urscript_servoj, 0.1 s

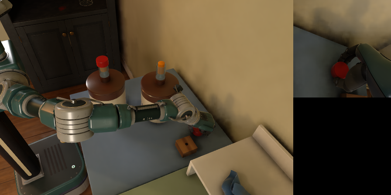R joints -52 121 31 64 114 -39 17, 639 -523 789, 6 11 -99, 93 -36 2, 36, tips 15 21 124, 24 72 125, 6 73 125, -10 43 56, -22 42 51. Torso joints 445. Camera 201 -848 1491, 35 59 -72, 87 -50 1
servoj([-0.9085, 2.1039, 0.5479, 1.1119, 1.9899, -0.6796, 0.2971])
rq_move(159)
set_thumb([0.015, 0.021, 0.124])
set_index([0.024, 0.072, 0.125])
set_middle([0.006, 0.073, 0.125])
set_ring([-0.010, 0.043, 0.056])
set_little([-0.022, 0.042, 0.051])
set_torso([0.445])

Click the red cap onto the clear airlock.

servoj([-0.9010, 2.1070, 0.5535, 1.1025, 1.9944, -0.6969, 0.2894])
rq_move(198)
set_thumb([0.017, 0.046, 0.117])
set_index([0.022, 0.060, 0.122])
set_middle([0.006, 0.062, 0.122])
set_little([-0.021, 0.042, 0.051])
